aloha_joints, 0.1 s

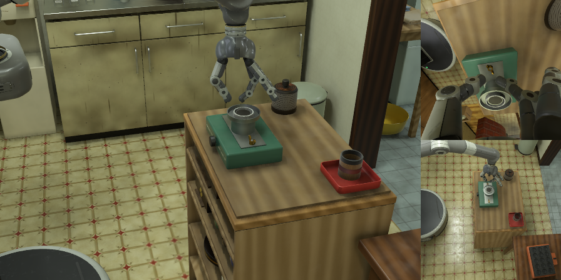R joints 19 56 20 74 -50 69 16, 710 -119 130, -6 -16 -99, 92 -39 1, 20, tips 0 -23 175, 30 115 165, 0 20 177, -30 110 169. Torso joints 833. Camera 64 -1343 803, 36 78 -51, 91 -42 0
[0.324, 0.975, 0.351, 1.288, -0.866, 1.202, 0.271, 0.13, 0.000, -0.023, 0.175, 0.030, 0.115, 0.165, 0.000, 0.020, 0.177, -0.030, 0.110, 0.169, 0.833]

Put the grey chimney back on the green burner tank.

[0.380, 0.932, 0.397, 1.328, -0.813, 1.131, 0.352, 0.38, 0.000, -0.045, 0.176, 0.030, 0.121, 0.161, 0.000, 0.043, 0.178, -0.030, 0.120, 0.161, 0.832]
